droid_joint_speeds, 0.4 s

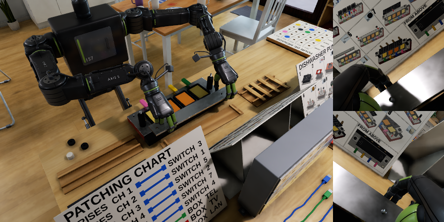R joints 91 4 -90 83 54 -82 80, 542 83 94, 0 1 -100, 100 3 0, 51, tips 15 15 124, 24 80 125, 6 80 125, -10 42 56, -22 41 51. L joints 86 72 -83 101 68 -61 36, 532 379 91, 0 0 -100, -100 -3 0, 51, tips 16 -15 124, 24 -81 125, 6 -81 125, -10 -43 56, -22 -41 51. Torso joints 404. Base. Camera 1068 -205 767, -61 34 -71, 53 85 -5

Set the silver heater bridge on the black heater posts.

[0.19, 0.17, 0.18, 0.66, 0.21, -0.38, 0.25, 0.63, 0.000, 0.000, 0.000, 0.000, 0.000, 0.000, 0.000, 0.000, 0.000, 0.000, 0.000, 0.000, 0.000, 0.000, 0.000, 0.19, 0.38, 0.20, 0.69, 0.12, -0.46, 0.28, 0.63, 0.000, 0.000, 0.000, 0.000, 0.000, 0.000, 0.000, 0.000, 0.000, 0.000, 0.000, 0.000, 0.000, 0.000, 0.000, 0.003, 0.000, 0.000, 0.000]
